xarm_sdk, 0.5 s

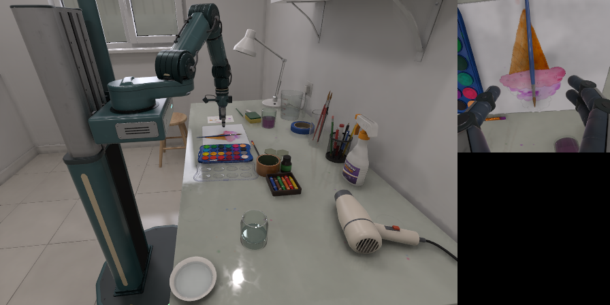R 358 307 81, 0 -1 -100, 4 100 -1, 78, tips 0 -47 122, 10 46 124, -10 45 123. Camera 281 -742 495, 8 87 -49, 99 -11 -2
arm.set_servo_cartesian([358.0, 307.3, 80.7, -179.7, -0.1, 178.0])
arm.set_gripper_position(626)
arm.move_thumb(0.0, -46.9, 122.1)
arm.move_index(9.7, 45.6, 123.5)
arm.move_middle(-9.7, 45.3, 123.5)

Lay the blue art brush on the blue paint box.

arm.set_servo_cartesian([358.1, 304.8, 65.4, -179.7, -0.1, 178.0])
arm.set_gripper_position(431)
arm.move_thumb(0.0, -33.8, 111.7)
arm.move_index(9.7, 32.5, 111.5)
arm.move_middle(-9.7, 32.2, 111.5)
